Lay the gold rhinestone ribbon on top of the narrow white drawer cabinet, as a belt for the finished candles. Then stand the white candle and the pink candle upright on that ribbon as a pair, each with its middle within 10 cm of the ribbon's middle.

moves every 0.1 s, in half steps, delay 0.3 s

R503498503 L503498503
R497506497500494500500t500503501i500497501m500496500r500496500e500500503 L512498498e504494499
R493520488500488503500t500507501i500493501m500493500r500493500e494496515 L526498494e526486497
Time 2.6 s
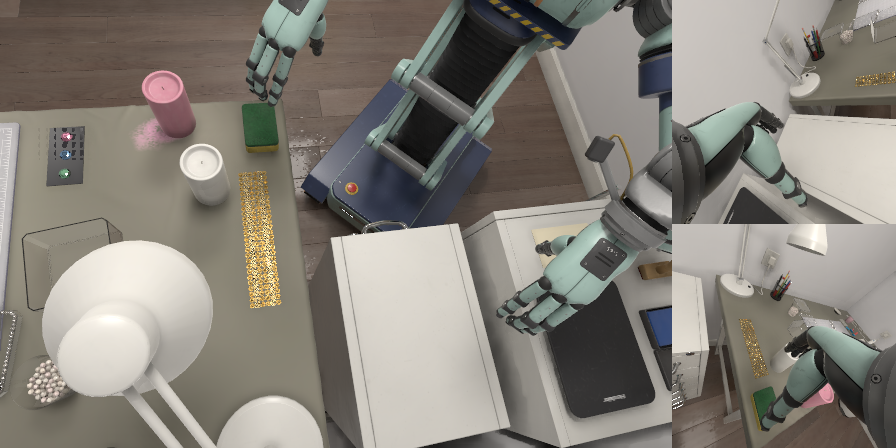C570 R502623353500600500440500420096t515488623i521606624m504606625r487607622e485622431 L585625276501600500559499581096t515512623i521394624m504394625r487393622e663629307

R489540480500478503500t500510501i500490501m500490500r500490500e495504519 L540498488e538486499
R484554471501470504500t500511500i500490500m500489500r500490500 L551500484
R479562465501466504500t500510500i500490500m500489500r500489500 L547498485
R478566464501464504500t500510500i500490500m500489500r500489500 L535498489
R478566464500462503500t500511500i500489500m500489500r500489500e515540496 L520498496
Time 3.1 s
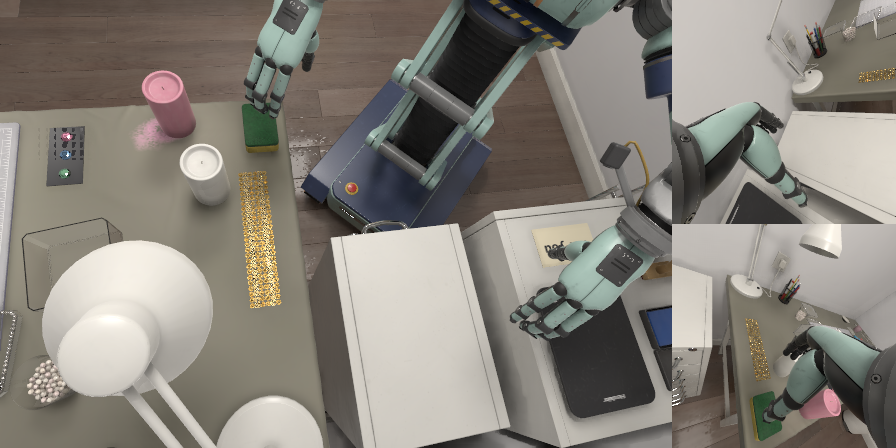C570 R499631348498600501454500411082t515498624i521595626m504596625r488596622e483623436 L592625273501600500559499581096t515512623i521394624m504394625r487393622e673626307

R478564464498464504500t500511500i500489500m500489500r500489500 L508498501
R478564464499464506500t500511500i500489500m500489500r500489500
R479562465499464506500t500504500i500498500m500499500r500495500
R481562464501464504500t501514498i500493499m500496499r500496500
R482560468501466504500t500499500i500498500m500498500
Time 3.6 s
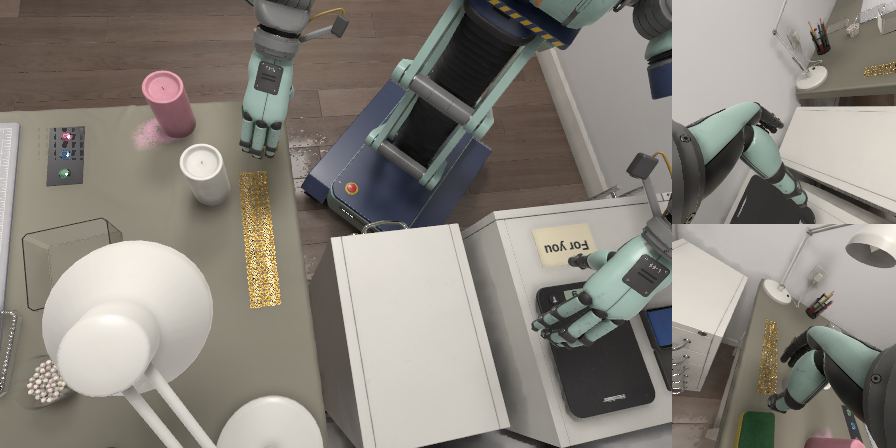C570 R493647338494600500483499402052t515513624i521580626m504580625r488580622e485630437 L597625271501600500559499581096t515512623i521394624m504394625r487393622e677626308

R485546476498474504500t500501500
R492530484497482503500t500506500i500495500m500498500
R495514491498490501500t500500501i500501500m500499500
Rt500499500i500501500
hold
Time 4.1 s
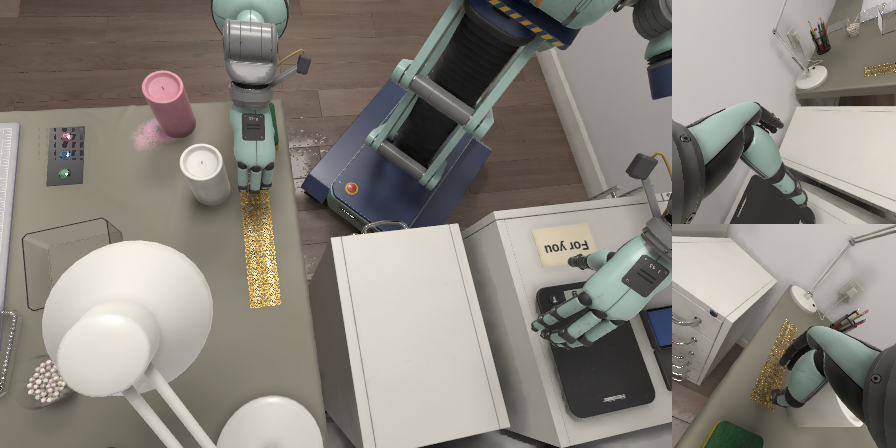C570 R488663329490600498513500401038t515521624i521573625m504575625r488575622e488635433 L597625271501600500559499581096t515512623i521394624m504394625r487393622e677626308

Rt500498500
hold
hold
hold
R504496505 L503496503
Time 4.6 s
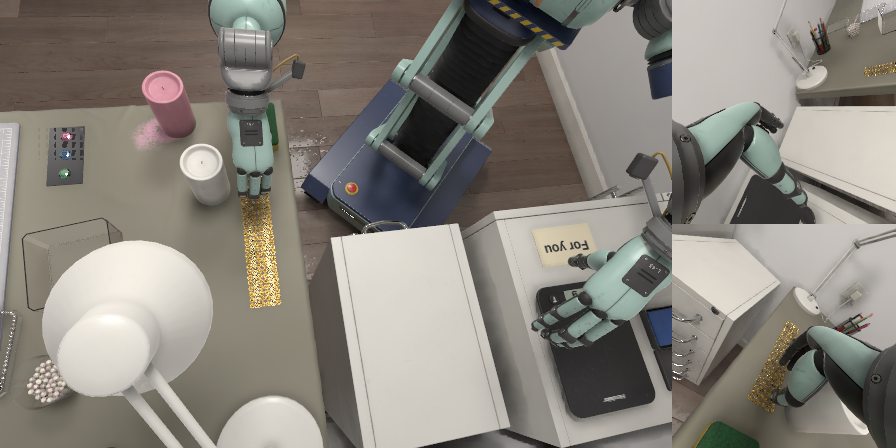C570 R487663328490600498515500401040t515520624i521574625m504574625r488575622e489635433 L597625271501600500559499581096t515512623i521394624m504394625r487393622e677626308

L504496505
hold
hold
R503500503
R504518505
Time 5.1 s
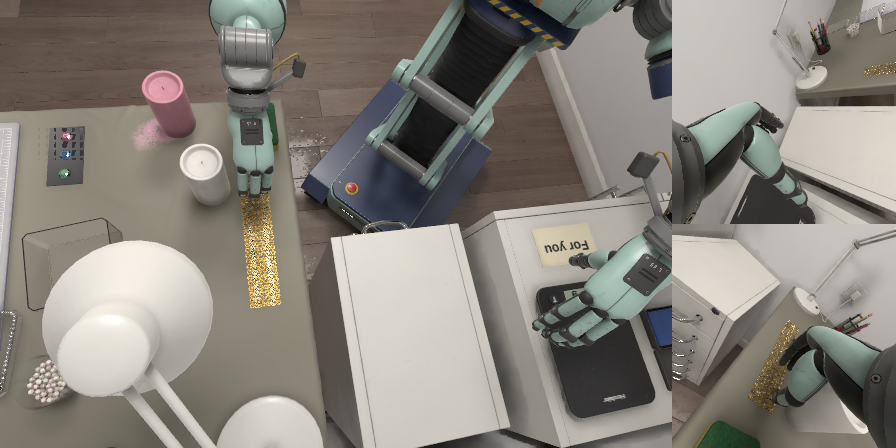C570 R487663329490600498515500401040t515519625i521574625m504574625r488575622e488635433 L597625272501600500559499581096t515512623i521394624m504394625r487393622e677626308

R505536506
R505546506
R503544503 L501498502
R504536502
R503522500
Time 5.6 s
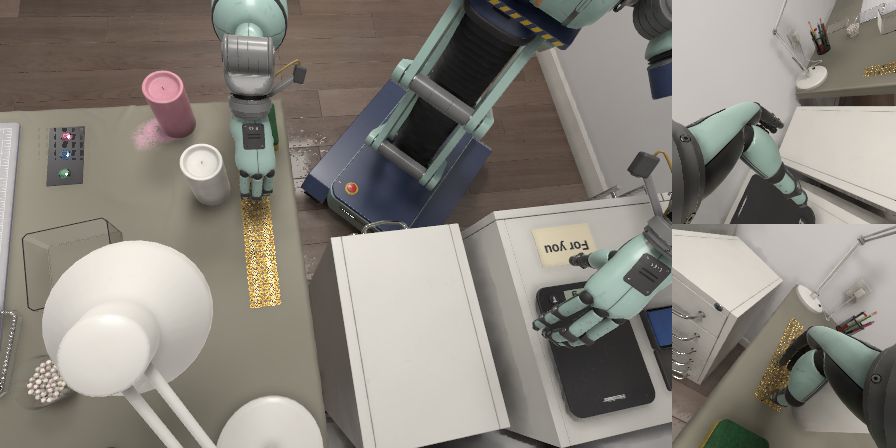C570 R488670329490600498515500401040t515519625i521574625m504574625r488575622e489638435 L597625272501600500559499581096t515512623i521394624m504394625r487393622e677626308

R503510503
hold
Ri500501500
hold
Rt500502500i500499500m500498500r500498500
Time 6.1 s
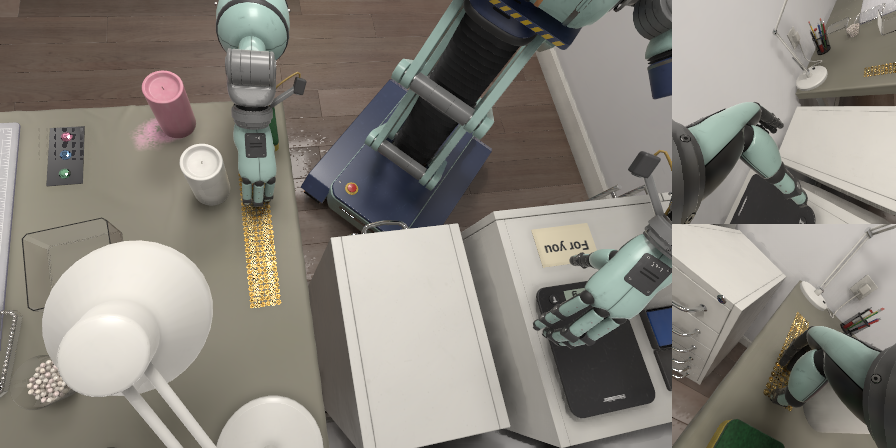C570 R488674329490599498515499401040t515520624i521574625m504574625r488575622e490640435 L598624272501600500559499581096t515512623i521394624m504394625r487393622e677626308

Rt500505500i500496500m500495500r500495500
Rr500495500
R500508503t501505500i500496500m500495500r500495500
Rt501505500i500496500m500495500r500495500
Rt501505500i500496500m500495500r500495500
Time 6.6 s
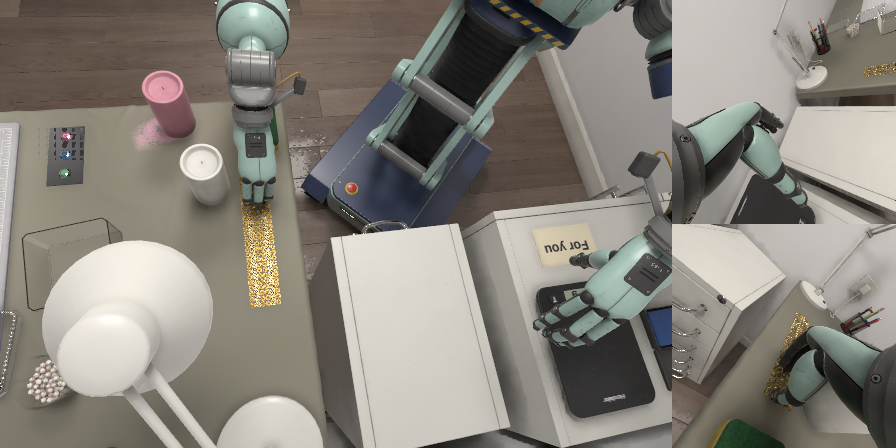C570 R488674329490599498515499401033t514522624i521571625m504570625r488571622e490640435 L597624272501600500559499581096t515512623i521394624m504394625r487393622e677626308

Rt501505500i500496500m500495500r500495500
Rt501506500i500496500m500495500r500495500
Rt501506500i500496500m500495500r500495500
Rt501506500i501496500m500495500r500495500
Rt501506499i501496500m500495500r500495500
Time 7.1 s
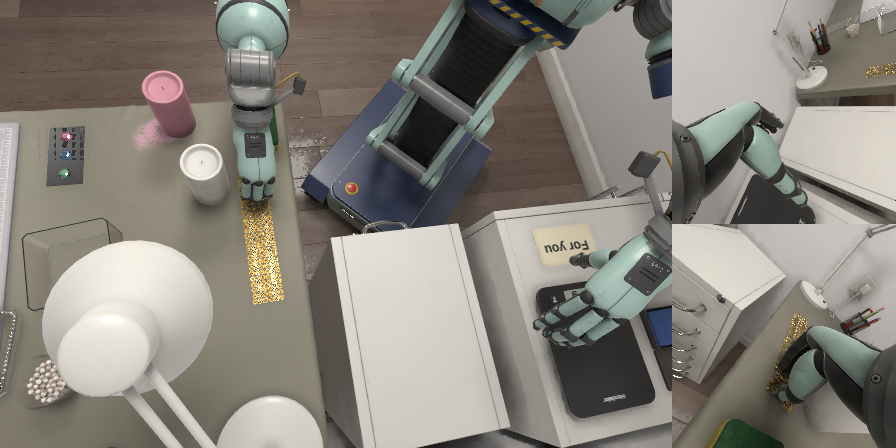C570 R488674329490599498515499401023t514527625i520565625m504563625r488563622e490640435 L597624272501600500559499581096t515512623i521394624m504394625r487393622e677626308

Rt501507499i500496500m500495500r500495500
Rt501506500i500496501m500495500r500494500
R501508504i500497500m500495500r500494500
Rt500504500i500496500m500495500r500494500
Rt500505500i500495500m500495500r500494500
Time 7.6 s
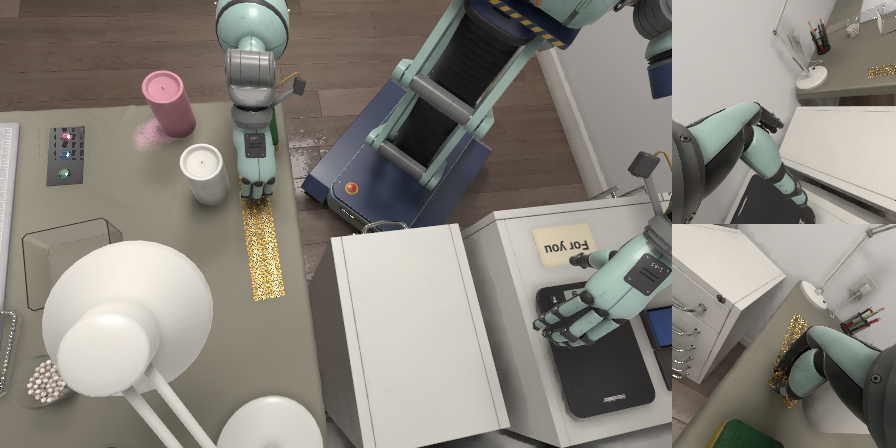C570 R488674329490599498515499401007t515535624i521559625m504555625r488555622e490640435 L597625271501600500559499581096t515512623i521394624m504394625r487393622e677626308

Rt500505500m500495500
Rt500506500i500496500m500495499
Rt500504500i500494500
Rt500503499i500494499
R501508504
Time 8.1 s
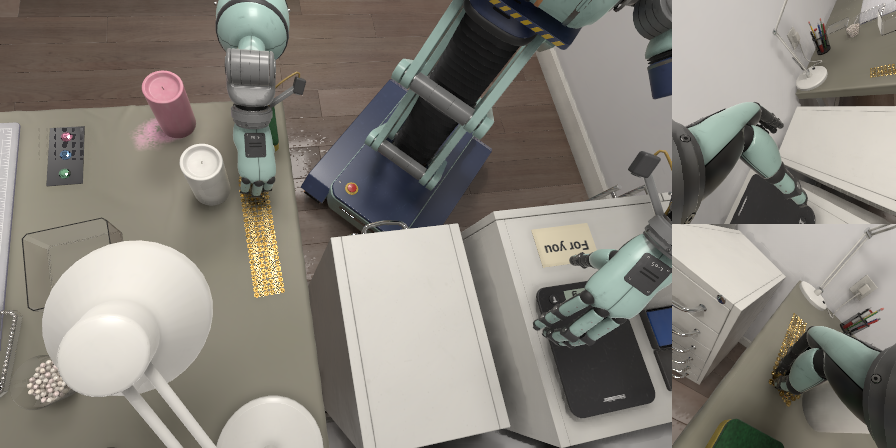C570 R488674329490599498515499401000t515538626i521554626m504550627r488547622e490640435 L597624272501600500559499581096t515512623i521394624m504394625r487393622e677626308

R501496502t501517495i499492497m501494497
R504480499502498499500t503528489i498486494m501491495
R509460492499498498500t504537482i498481490m501488493
R513446487497500497500
R516436479496500495500
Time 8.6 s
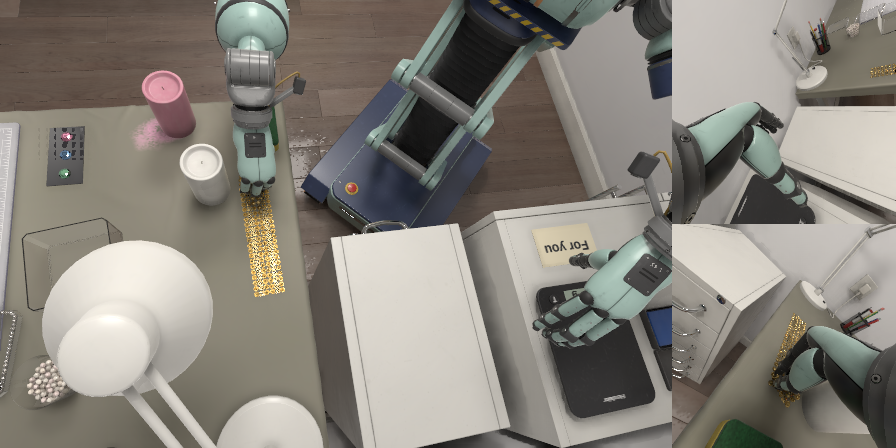C570 R488673329491600498516500401000t515539626i521553626m504550627r488547622e490639434 L597625271501600500559499581096t515512623i521394624m504394625r487393622e677626308

R516428472496500495500t503534483i499480491
R518428465496500495500i498480491
R518430465496500495500
R515446474
R510462484499500498500
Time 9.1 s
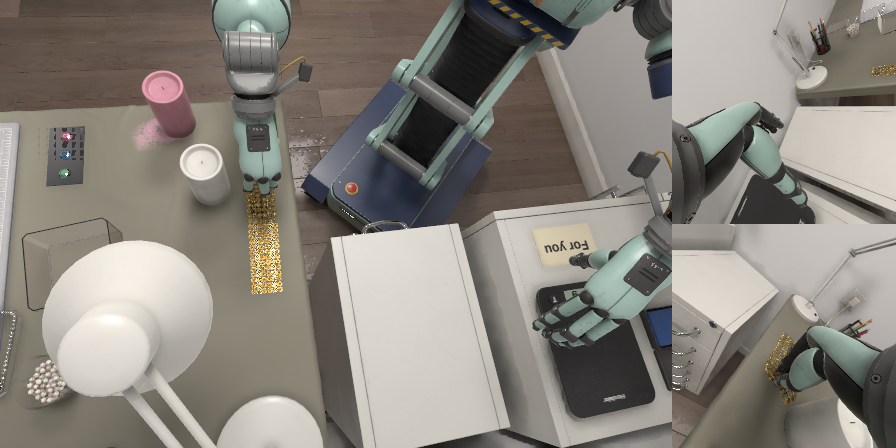C570 R492656321494600495516496401000t517540625i521554626m508551627r488547622e490633426 L597624271501600500559499581096t515512623i521394624m504394625r487393622e677626308

R505482493
hold
hold
hold
hold
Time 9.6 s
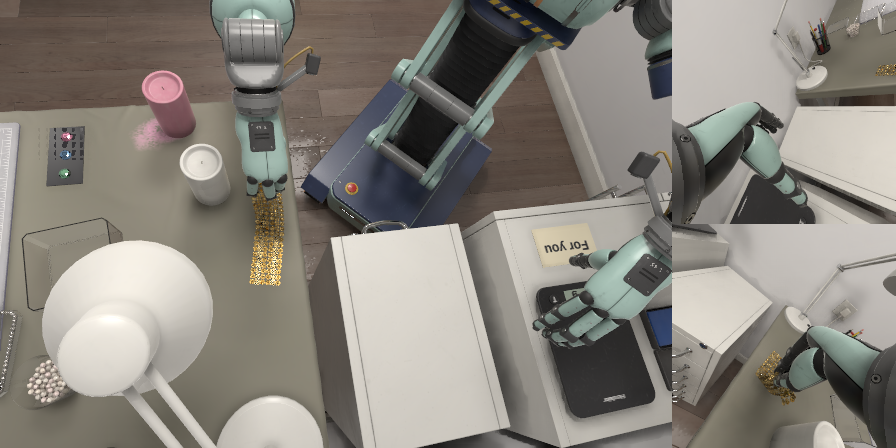C570 R494648317496600495516495401000t517540625i523553626m509551627r488547622e491629421 L597625271501600500559499581096t515512623i521394624m504394625r487393622e677626308

hold
hold
hold
hold
hold
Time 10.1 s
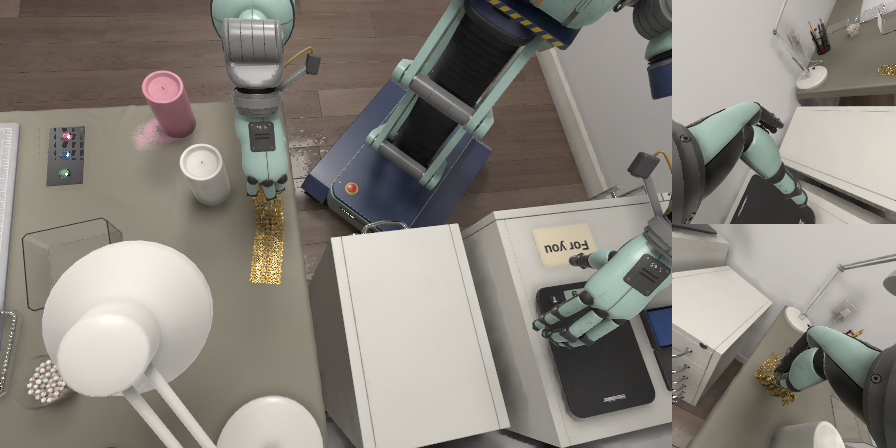C570 R494648317496600494516495401000t517540625i523553626m509551627r488547622e491629421 L597625271501600500559499581096t515512623i521394624m504394625r487393622e677626308

hold
hold
hold
hold
hold
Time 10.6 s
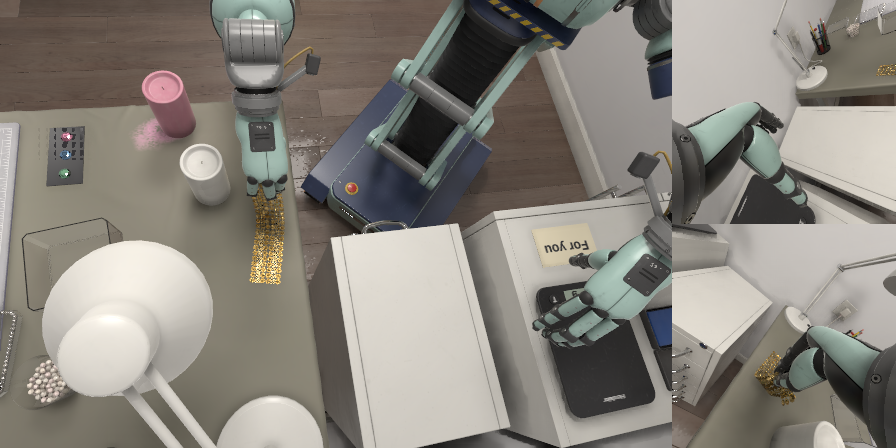C570 R494648317496600494516495401000t517540625i523553626m509551627r488547622e491629421 L597625271501600500559499581096t515512623i521394624m504394625r487393622e677626308

hold
hold
hold
hold
hold
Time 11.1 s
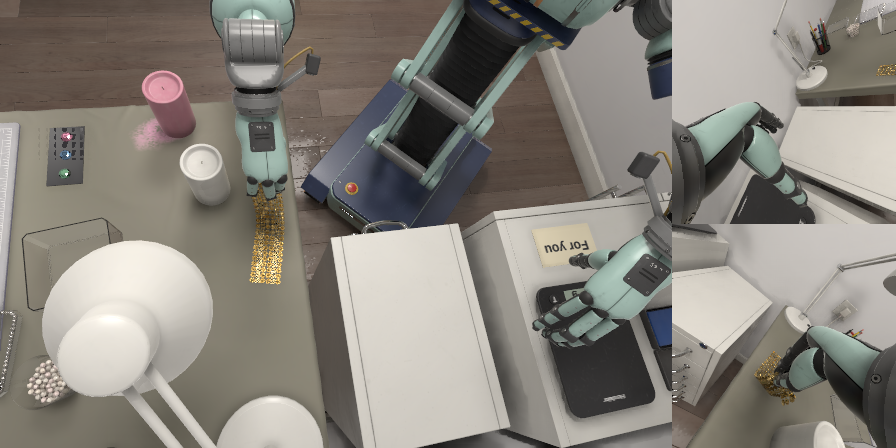C570 R494648317496600494516495401000t517540625i523553626m509551627r488547622e491629421 L597625271501600500559499581096t515512623i521394624m504394625r487393622e677626308

hold
hold
R517482489497502500500
R534464475496504498500
R553448461496506498500
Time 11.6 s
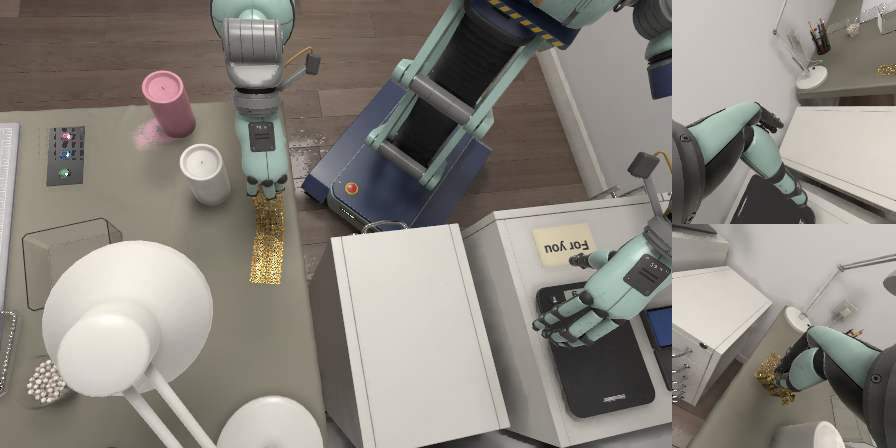C570 R494648317496600494516495401000t517540625i523553626m509551627r488547622e491629421 L597625271501600500559499581096t515512623i521394624m504394625r487393622e677626308

R567440452495506497500e526468432
R573436447493506498500
R572434446493506498500
R572436443495506497500
R573440440495506497500
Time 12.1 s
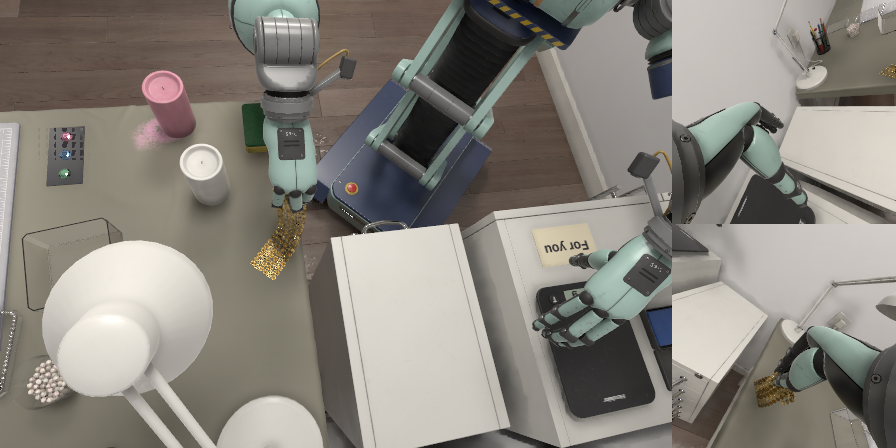C570 R508635306498599490511490401000t517540625i523553626m509551627r488547622e495623409 L597624271501600500559499581096t515512623i521394624m504394625r487393622e677626308

R574446436492508496500
R576454438490508498500
R577462436487506497500
R579470435483502498500
R580482434479502499500
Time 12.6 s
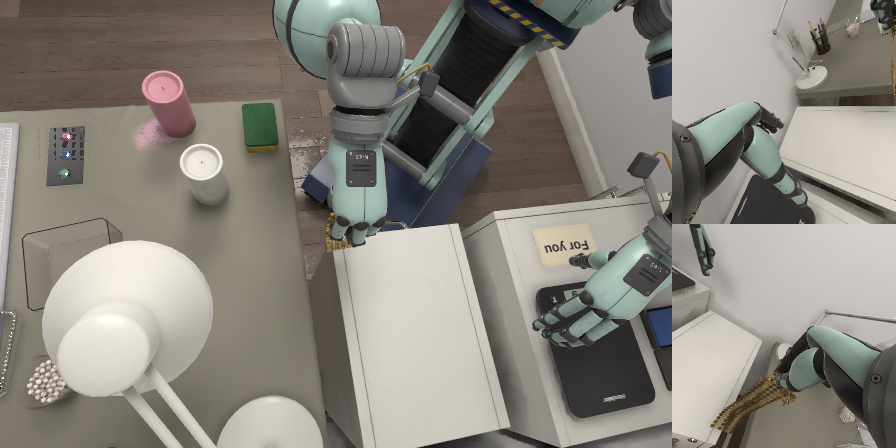C570 R528621289500599484504484401000t517540625i523553626m509551627r488547622e508614391 L597625271501600500559499581096t515512623i521394624m504394625r487393622e677626308

R581492431476500499500e555486460
R576504429479500499500e549470468
R568510428479500499500e551464468
R554514424477500501500e560466469
R539520424476500499500e569474464
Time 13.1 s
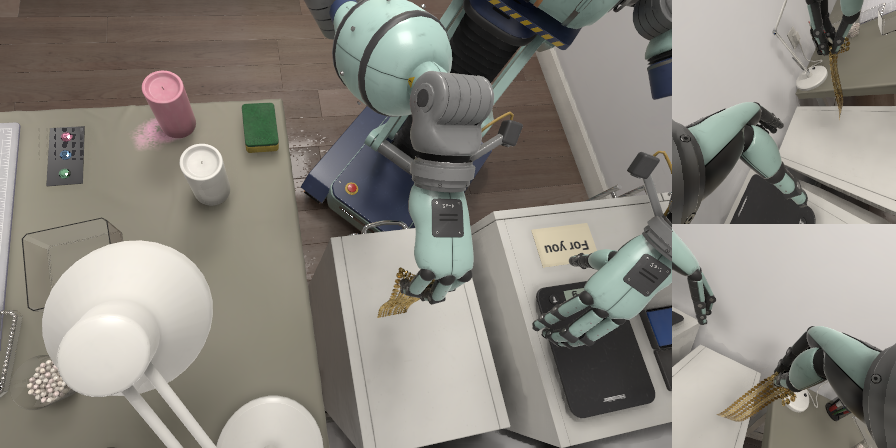C570 R549617269502595468502468405000t517540625i523553626m509551627r488547622e522608380 L597625271501600500559499581096t515512623i521394624m504394625r487393622e677626308

R519530441482500500500e564486471
R505538465489500499500e549496481
R499548498500500500500e522502492
R497562528511500501500e498510501
R498568554516500500500e470520511
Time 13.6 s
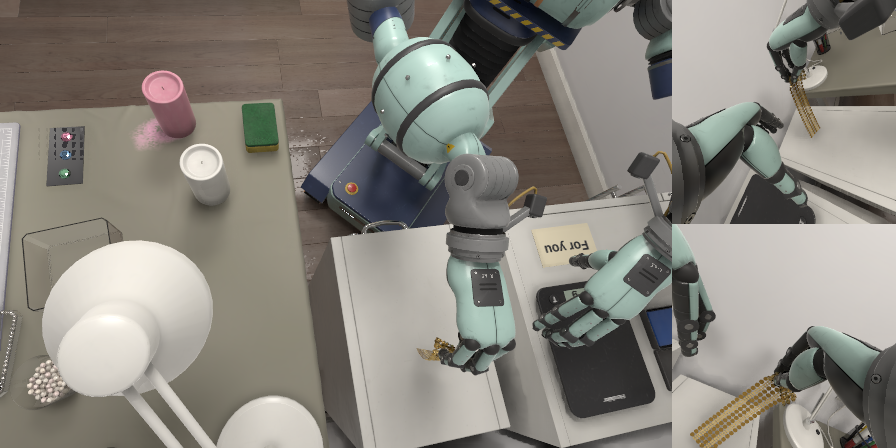C570 R558624250502589454502453412000t517540625i523553626m509551627r488547622e535602374 L597625271501600500559499581096t515512623i521394624m504394625r487393622e677626308

R498568569518500500500e457524520
R498570579520500499500
R499568581520500499500
R501570582521500501500e465542526
R501570582521500501500
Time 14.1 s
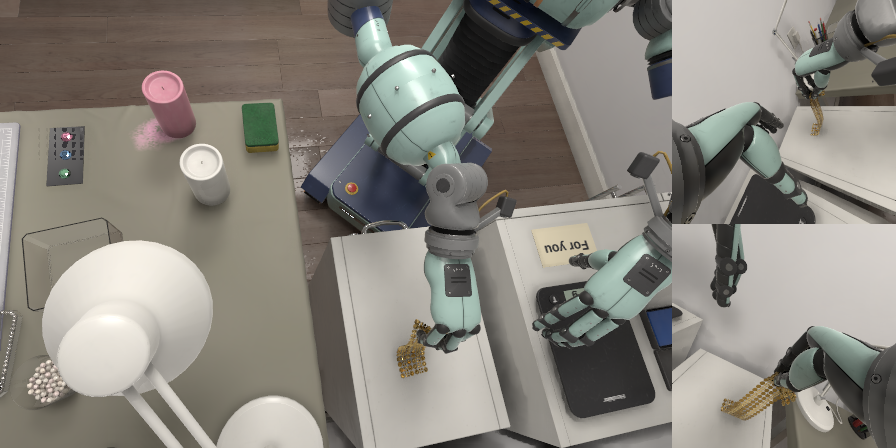C570 R557642263502594466502466406000t517540625i523553626m509551627r488547622e523605379 L597625271501600500559499581096t515512623i521394624m504394625r487393622e677626308

R502570581521500501500
R501570577521500501500
R501570577521500501500
R500568575521500501500
R499566571521500501500
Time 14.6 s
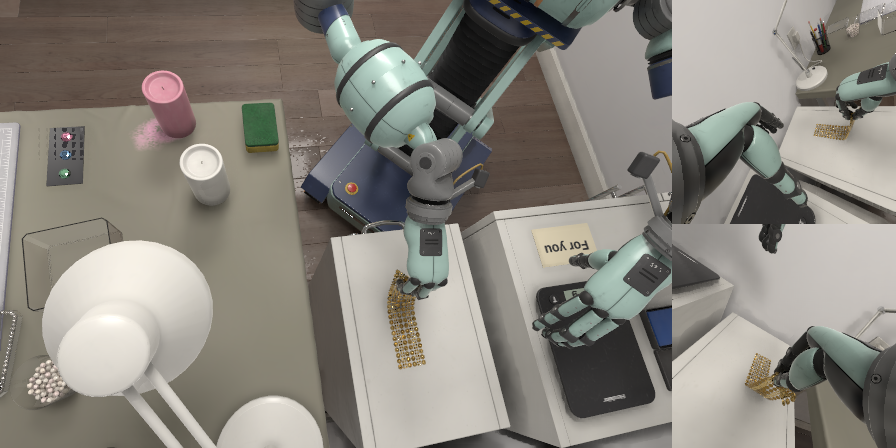C570 R556661284501599483502483401000t517540625i523553626m509551627r488547622e512614388 L597625271501600500559499581096t515512623i521394624m504394625r487393622e677626308

R499560558518498500500e491520515
R500548534511498501500e503516503
R500536510506500501500
R502530496
R502524490
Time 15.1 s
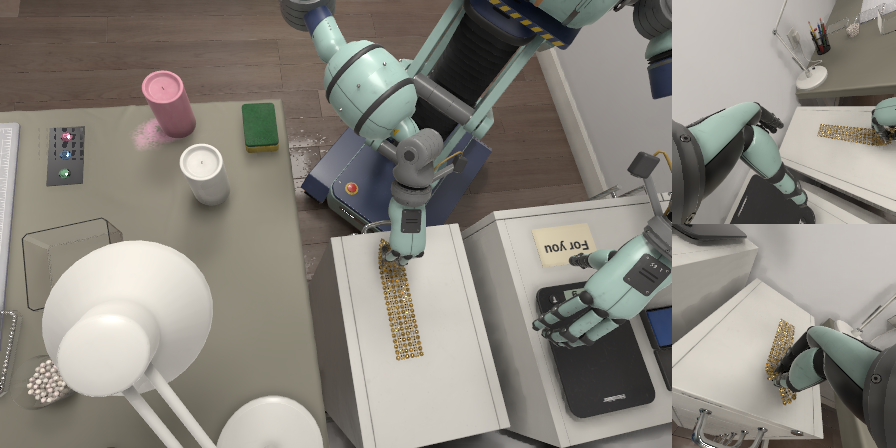C570 R556677300500600498503498400000t517540625i523553626m509551627r488547622e508619393 L597624271501600500559499581096t515512623i521394624m504394625r487393622e677626308

R502512493
hold
hold
hold
R500506500t501528488i497485494m496490495r499505501
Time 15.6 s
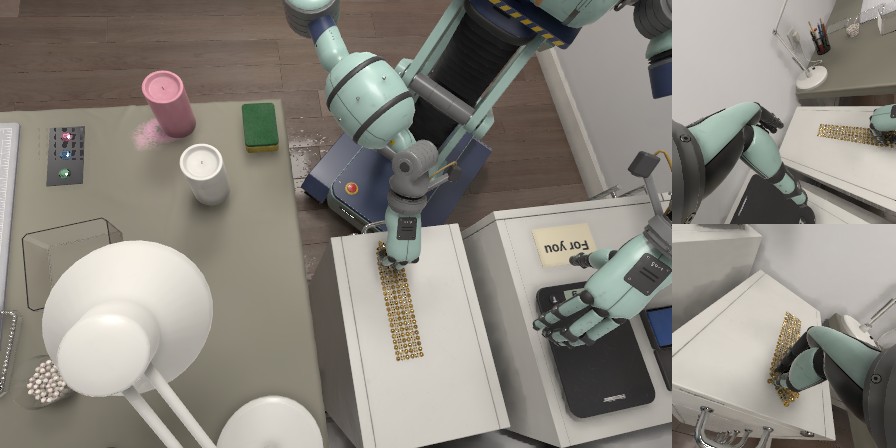C570 R556682299500600500502500400000t517540625i523553626m508551627r488547622e510622392 L597624272501600500559499581096t515512623i521394624m504394625r487393622e677626308

R500506497t498499500i500508502m496509501r498525504
R501506494t498464501i500534502m499538501r498543503
R501504492t499452500i499541500m500549499r499543499
R501504489t500456498i498541497m500546497r502528497
R501506486t500474495i497533492m499530494
R501504486t500491498i498522492m499519494r502508498
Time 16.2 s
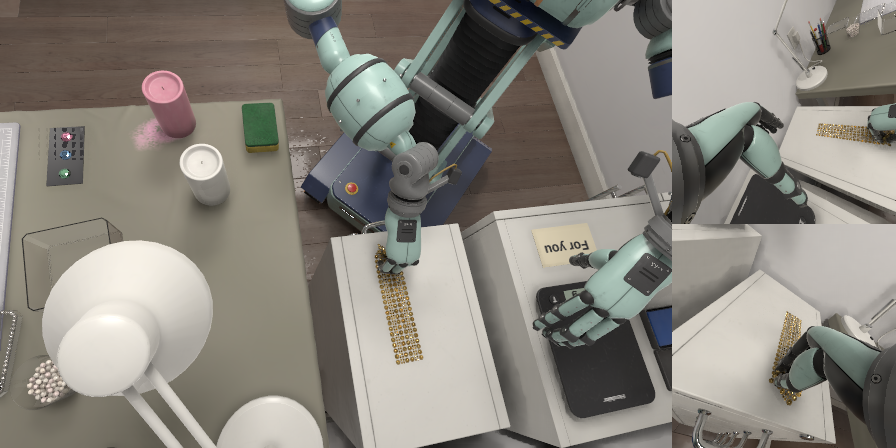C570 R556682297500600499502499400032t515524627i522571629m505570628r485579626e511622391 L597624272501600500559499581096t515512623i521394624m504394625r487393622e677626308

R503500487t500499499i499513494
R504496489i501497501m500498501
R502490490t500502501i502492504m500491504
R501472494i502492503m500490504
R496448498m500494502
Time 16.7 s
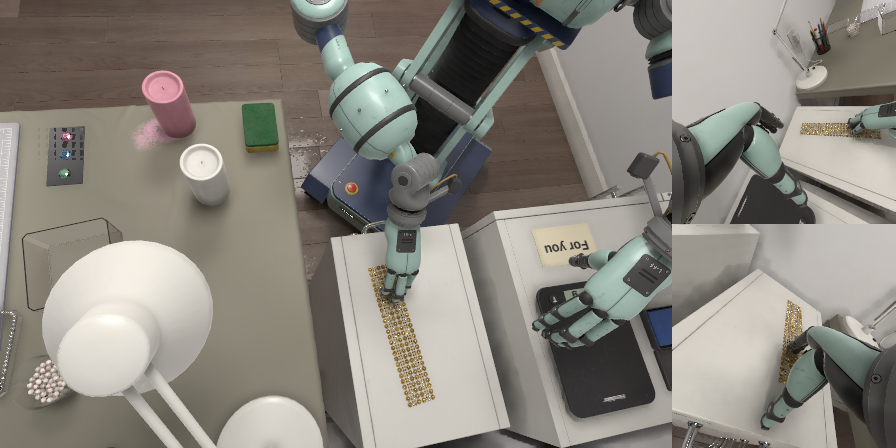C570 R556683293500600500502500400096t515489623i519612621m504614621r488602622e514622388 L597625271501600500559499581096t515512623i521394624m504394625r487393622e677626308

R479430507499502496500e484468503
R461424519499504493500e467466517
R439426527500506490500e456472531
R425432531500508487500e452482542
R417436535499510486500e451484548
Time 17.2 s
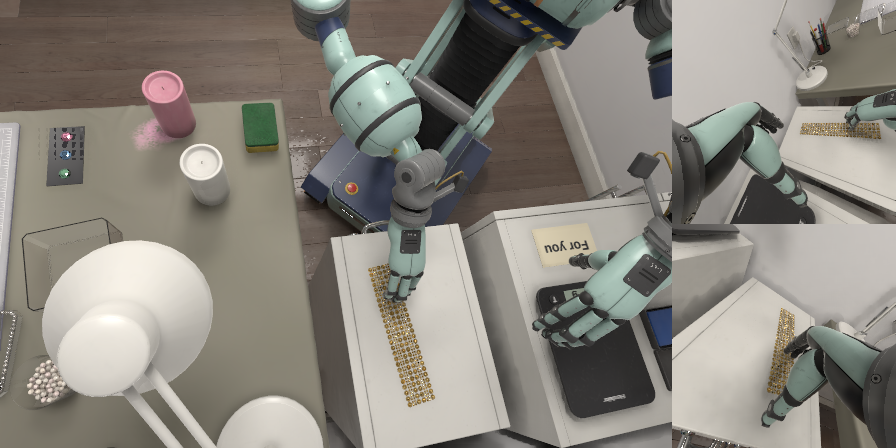C570 R553672292502600500501500400096t515491624i521602625m504603625r488603622e510615390 L597625271501600500559499581096t515512623i521394624m504394625r487393622e677626308

R417438537499508486500
R418440539499508486500
R417440537499510486500
R412446538499510486500
R410452538499508486500
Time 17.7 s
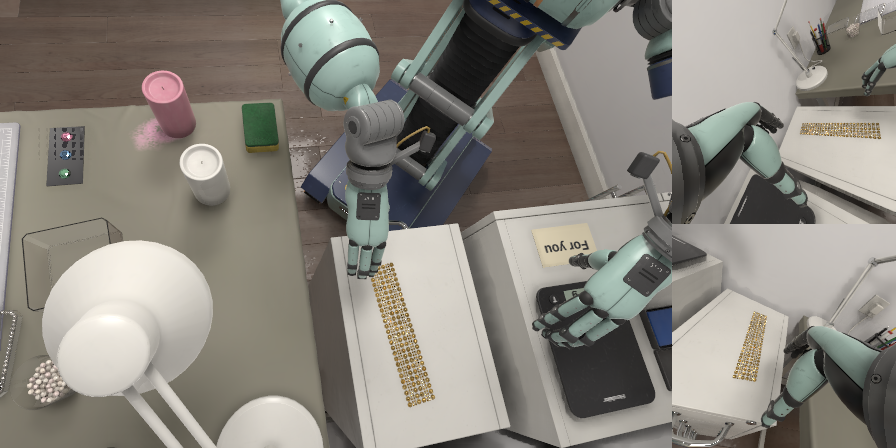C570 R532654300514599498494498400096t515491624i521602625m504603625r488603622e495609405 L597625271501600500559499581096t515512623i521394624m504394625r487393622e677626308

R408460539499508486500e479496538
R408466542499508486500e482498535
R405470542499510486500e485500533
R402478545499510486500e489506527
R402486545497508487500e492510519
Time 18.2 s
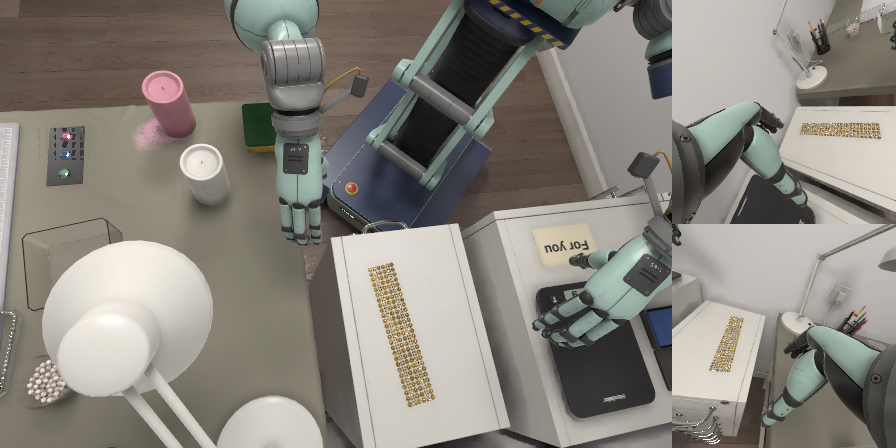C570 R508641309527596494485498401096t515491624i521602625m504603625r488603622e486607420 L597624271501600500559499581096t515512623i521394624m504394625r487393622e677626308

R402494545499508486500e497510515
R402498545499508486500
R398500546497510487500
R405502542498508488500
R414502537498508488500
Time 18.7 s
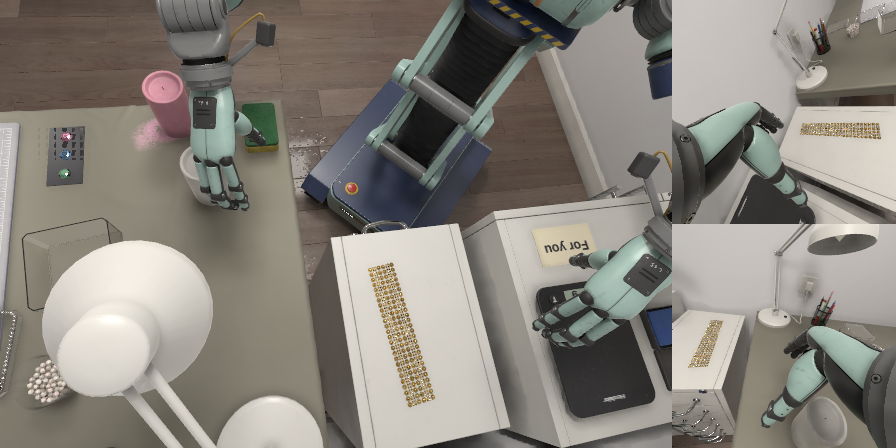C570 R484638319538592490478499403096t515491624i521602625m504603625r488603622e482607429 L597624271501600500559499581096t515512623i521394624m504394625r487393622e677626308

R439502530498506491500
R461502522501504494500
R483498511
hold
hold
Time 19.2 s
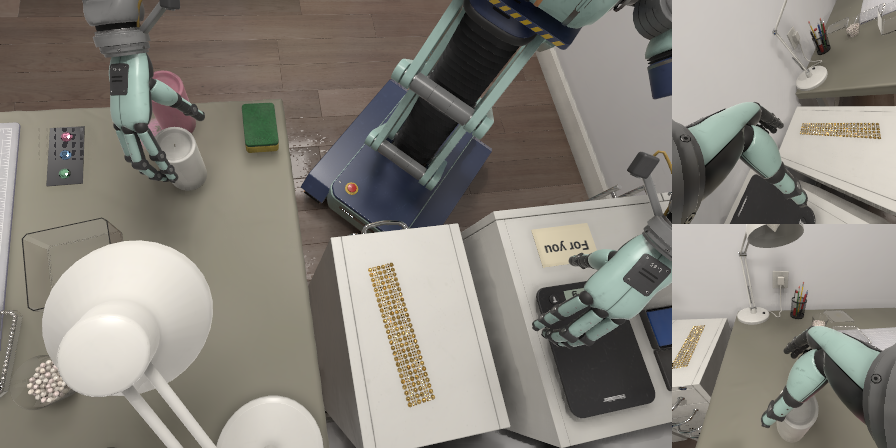C570 R459638329548587485470500404096t515491624i521602625m504603625r488603622e482609431 L597625271501600500559499581096t515512623i521394624m504394625r487393622e677626308

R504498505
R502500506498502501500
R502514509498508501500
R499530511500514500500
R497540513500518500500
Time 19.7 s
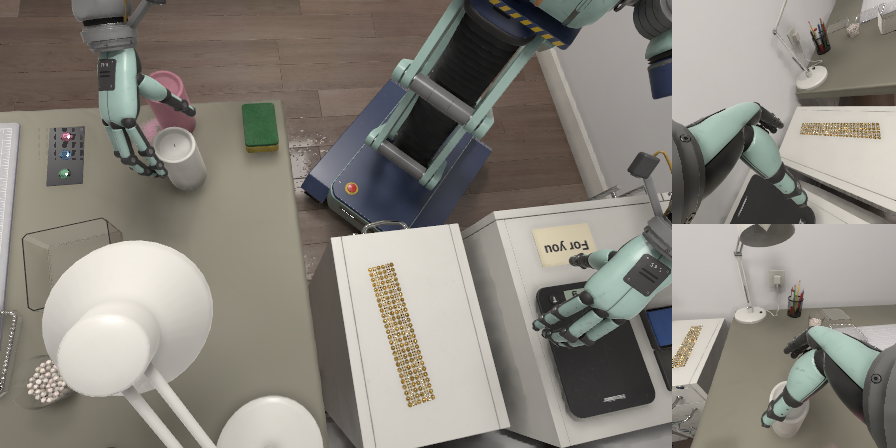C570 R457638329548586485470501405096t515491624i521602625m504603625r488603622e482609432 L597625271501600500559499581096t515512623i521394624m504394625r487393622e677626308

R496544511500520500500e503520503
R497542513500520500500e502516506
R497540515500518500500e503518503
R499536514500516500500e504518499
R499530511500514500500
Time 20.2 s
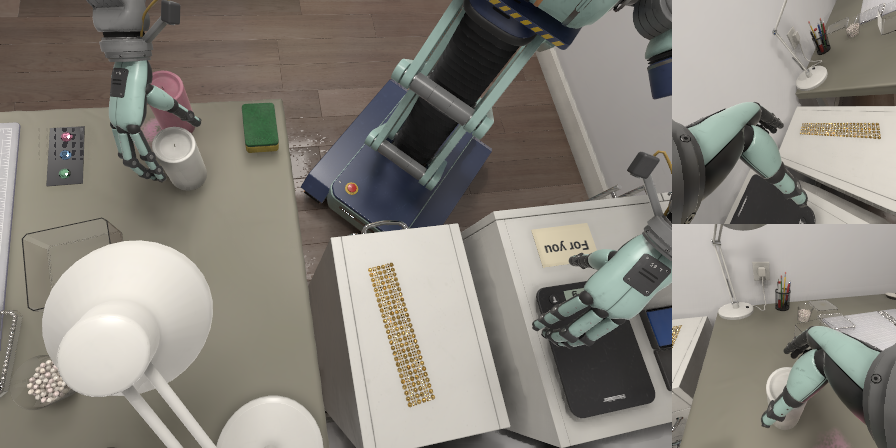C570 R456649331545587478455501411096t515491624i521602625m504603625r488603622e480613440 L597625271501600500559499581096t515512623i521394624m504394625r487393622e677626308

R499516506
hold
hold
hold
Rt500503500i500497500m500498500r500499500
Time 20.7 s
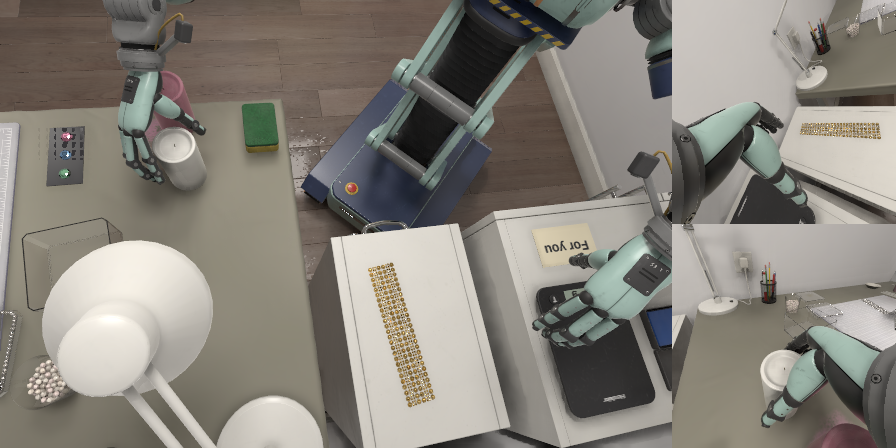C570 R455656333543586474447501415096t515491624i521602625m504603625r488603622e480616444 L597625271501600500559499581096t515512623i521394624m504394625r487393622e677626308

Rt500506500i500494500m500495500r500496500
Rt500506500m500495500
Rt500505500i500495500m500495500r500496500
Rt500506500i500495500m500495500r500496500
Rt500506500i500494500m500495500r500496500
Rt500506500i500495500m500495500r500496500
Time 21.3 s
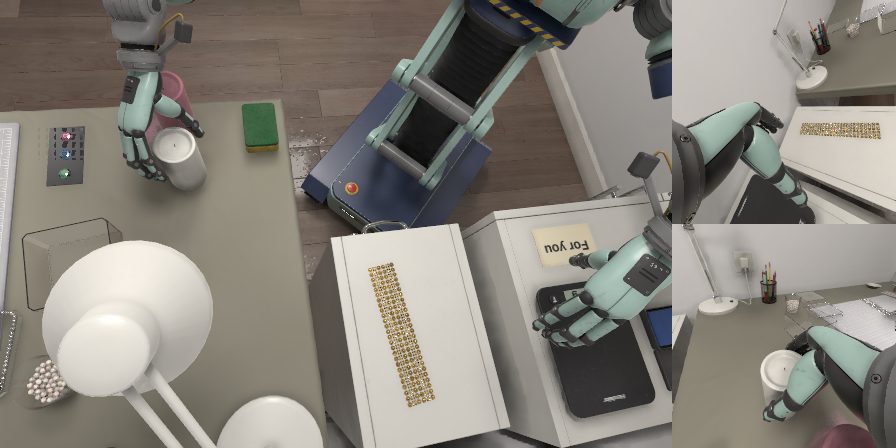C570 R455656333543586474447501415084t515498624i521596625m504597625r488599622e480616444 L597625271501600500559499581096t515512623i521394624m504394625r487393622e677626308

Rt500506500i500494500m500495500r500496500
Rt500506500i500494500m500495500r500496500
Rt500505500i500495500m500495500r500496500
Rt499500500i500495500m500495500r500495500
R503498503i500499500m500495500r500495500
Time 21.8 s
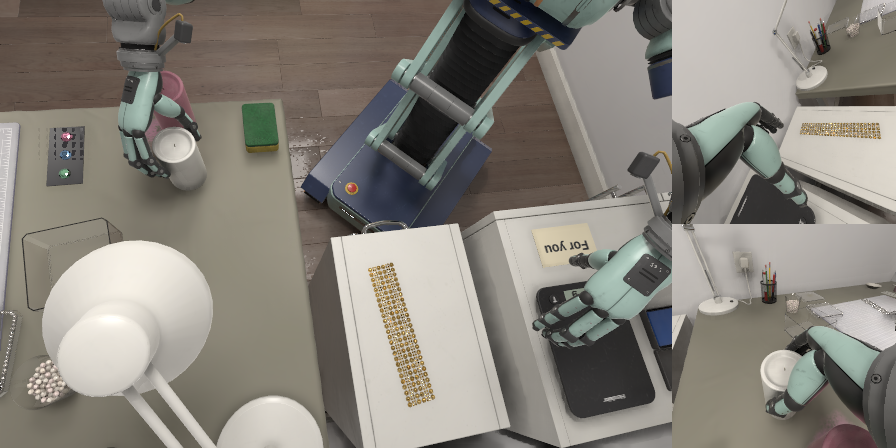C570 R455656333543586474447501415067t515506624i521586625m504590625r488592622e480616444 L597625271501600500559499581096t515512623i521394624m504394625r487393622e677626308

Rt500501500m499500500r500495500
R504498505t501514500i500494500m500498500r500494500
Rt502526497i499487499m500495499r500494500
Rt502534494i499481498m500490499
hold
R503496500t502532494i500478497m500487498r500495499
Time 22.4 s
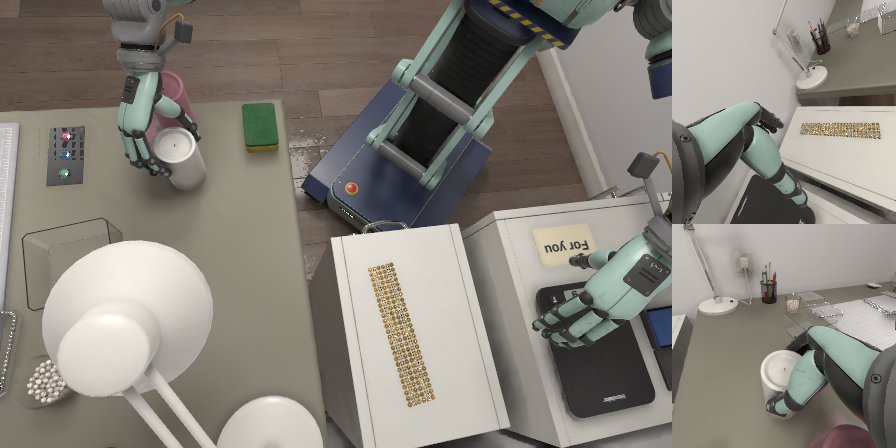C570 R455656333543586474447501415062t515509624i521585625m504586625r488583622e480616444 L597625271501600500559499581096t515512623i521394624m504394625r487393622e677626308

R503492500m501488498
R503482500
R504468502i499480497r500496500
R504448502
R504432502498502501500
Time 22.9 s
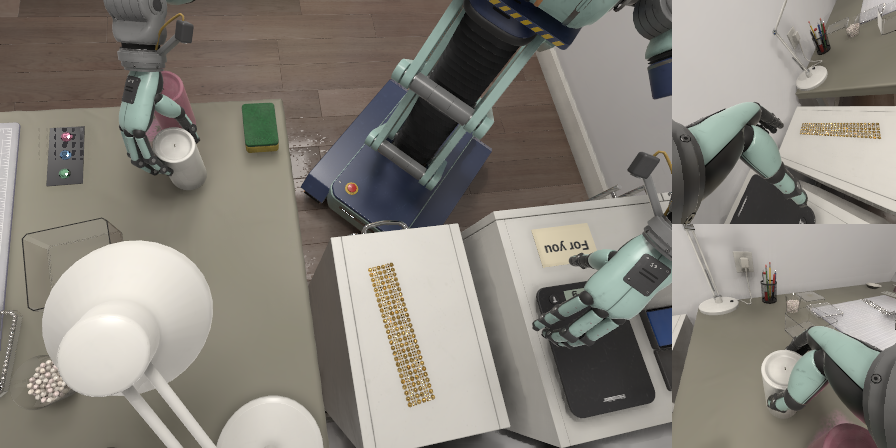C570 R455656333543587474447501415058t515511624i521583625m504585625r488580621e480615444 L597625271501600500559499581096t515512623i521394624m504394625r487393622e677626308

R504436502
R503454503
R500474503
hold
hold
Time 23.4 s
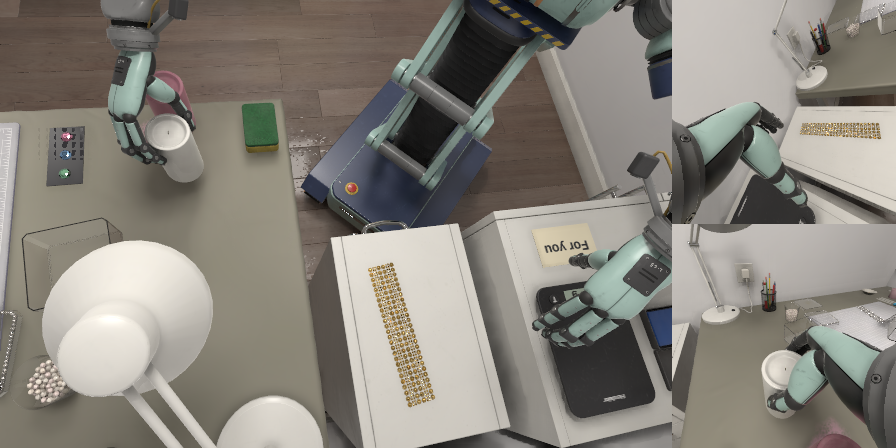C570 R455643333542587473446501416058t515511624i521583625m504584625r487580622e479611444 L597625271501600500559499581096t515512623i521394624m504394625r487393622e677626308

hold
hold
hold
R505496503t501532493r500496500
hold
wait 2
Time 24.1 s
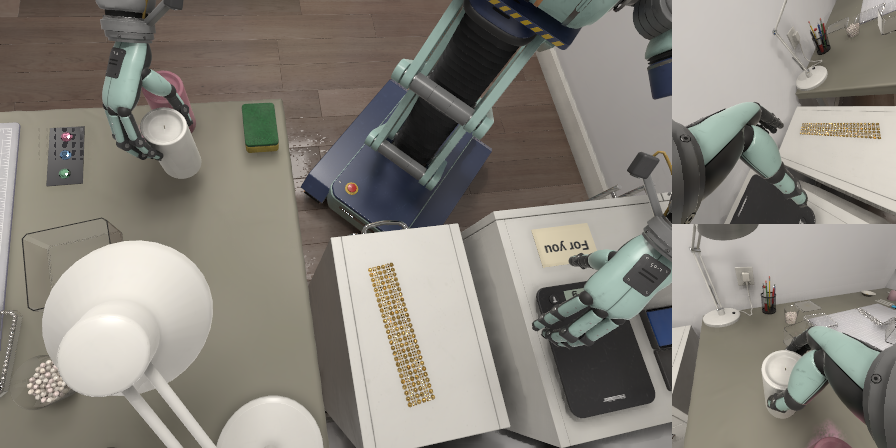C570 R455641333543587473446501416058t515511624i521583625m504585625r487580622e479610444 L597625271501600500559499581096t515512623i521394624m504394625r487393622e677626308

R521494488
R544494472
R570492453500498500500e509498448
R584490444e510496437
R593488434e515496430
R593490434e519498425
